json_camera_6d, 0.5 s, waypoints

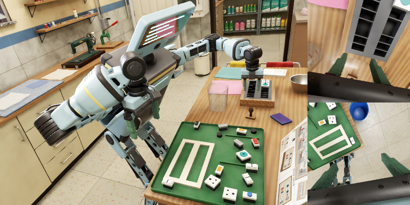R -27 73 755, 16 86 48, -59 47 -66, 110. L 564 -81 1319, 17 86 48, 92 4 -40, 58. Base. Camera 757, -16 -86 -48
{"right": {"position": [-0.027, 0.073, 0.755], "rotation": [0.794, 0.176, -0.582, -0.587, 0.471, -0.658], "gripper": 0.110}, "left": {"position": [0.564, -0.081, 1.319], "rotation": [0.360, -0.508, 0.783, 0.917, 0.037, -0.397], "gripper": 0.058}, "base": [0.000, 0.000, 0.000]}

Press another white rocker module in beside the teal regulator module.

{"right": {"position": [-0.027, 0.074, 0.755], "rotation": [0.794, 0.176, -0.582, -0.587, 0.471, -0.658], "gripper": 0.110}, "left": {"position": [0.421, 0.006, 1.214], "rotation": [0.317, -0.504, 0.803, 0.934, 0.019, -0.357], "gripper": 0.058}, "base": [0.000, 0.000, 0.000]}
